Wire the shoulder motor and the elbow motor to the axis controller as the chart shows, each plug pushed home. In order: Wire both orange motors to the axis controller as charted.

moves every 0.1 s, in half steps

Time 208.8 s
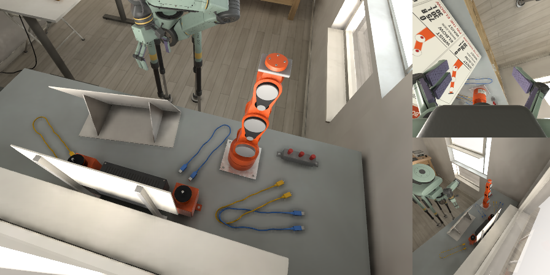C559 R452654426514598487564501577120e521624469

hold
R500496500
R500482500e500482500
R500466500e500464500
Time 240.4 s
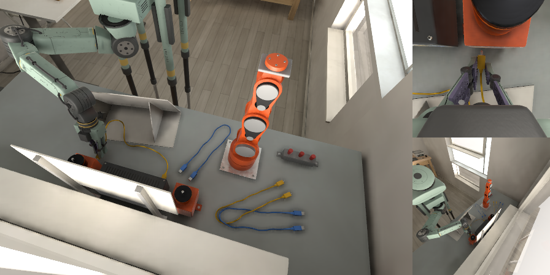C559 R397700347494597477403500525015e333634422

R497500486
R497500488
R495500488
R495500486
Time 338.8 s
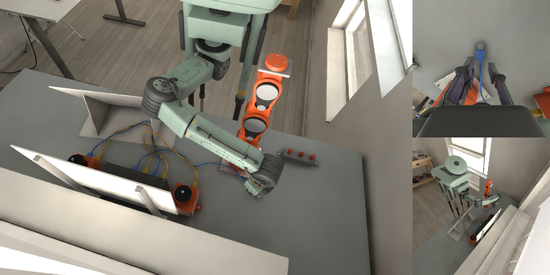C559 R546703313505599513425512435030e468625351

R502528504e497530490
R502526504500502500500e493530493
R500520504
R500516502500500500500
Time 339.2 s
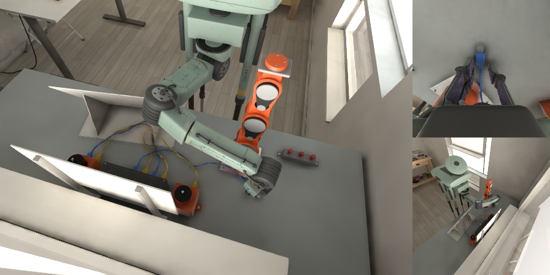C559 R547708314505599513425512435030e466631350

hold
hold
R500500500500500500470
hold
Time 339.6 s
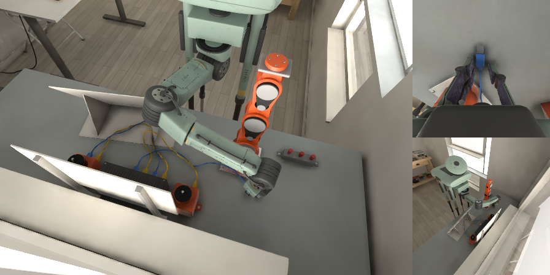C559 R547709314505599513425512435029e466631350

hold
hold
hold
hold
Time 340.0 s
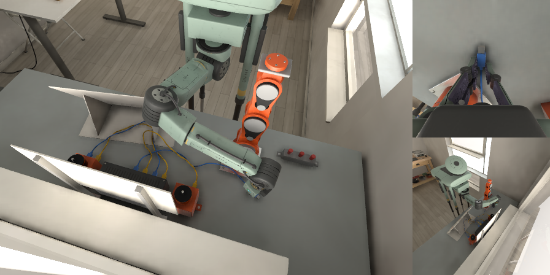C559 R547709314505599513425512435016e466631350

hold
hold
hold
hold
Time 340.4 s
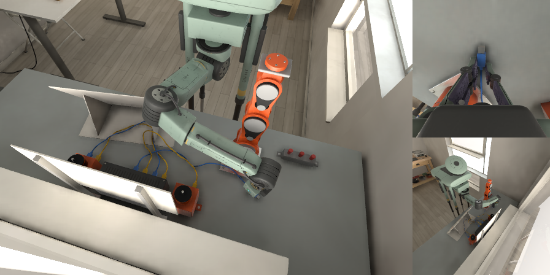C559 R547709314505599513425512435015e466631350

R500480498
R500456498
R498438496
R493436495500502500500e491496507
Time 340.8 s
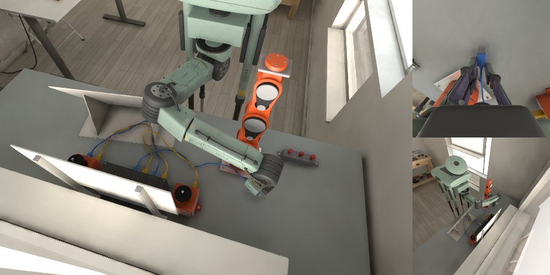C559 R546701313505599513425512435015e466628351

R473446493498510498500e472498517
R449464491494518499500e453492531
R431484493492524499500e435512537
R423502496490528497500e426524544
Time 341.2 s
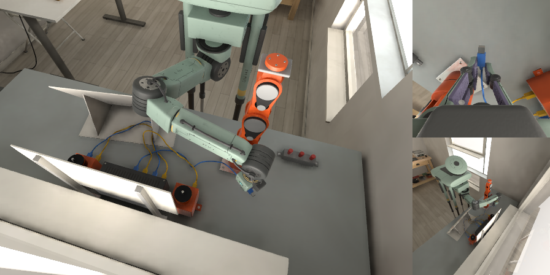C559 R536692312507599508417510445015e456629357

R418508503490532497500e427510556
R413504515490536499500e429492570
R411494529492540501500e432482582
R406488540494546503500e433482591
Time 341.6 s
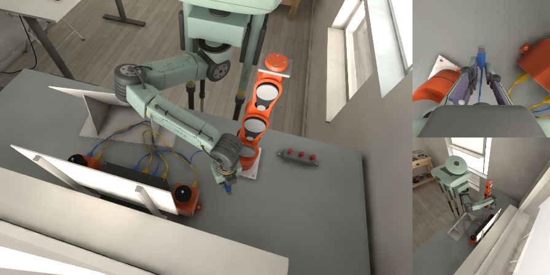C559 R517693315509600497405508468015e440628372

R408488542500548502500e438510581
R410488540506546501500e447518574
R413496531512544499500e461508566
R420504524516540498500e473502553
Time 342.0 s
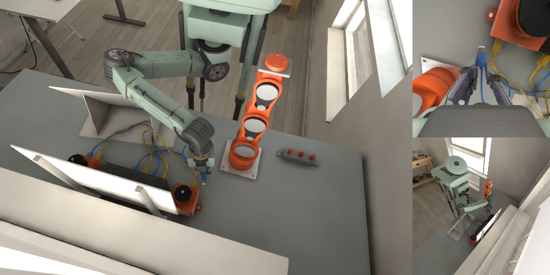C559 R498691324508600497400508503015e429630390

R425518516520538498500e480508538
R437530509518532496500e485516526
R464538502510518499500
R488540497
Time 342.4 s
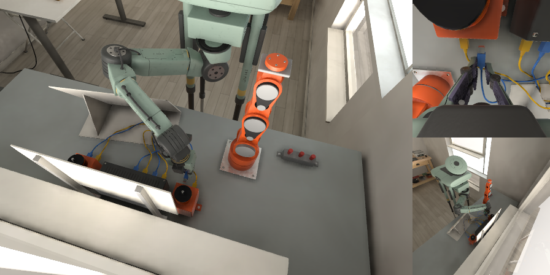C559 R485696327511599507404509526015e425633396

R498526496
R500508498500500500500
hold
R502500500
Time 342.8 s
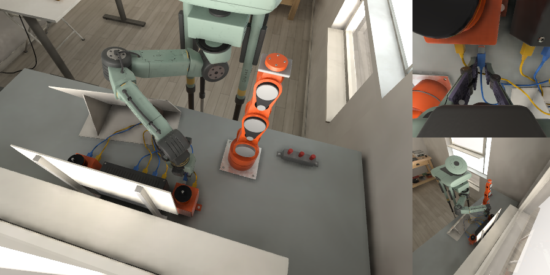C559 R484700326510599507404508527015e425635395

hold
hold
hold
R499498492502500504500
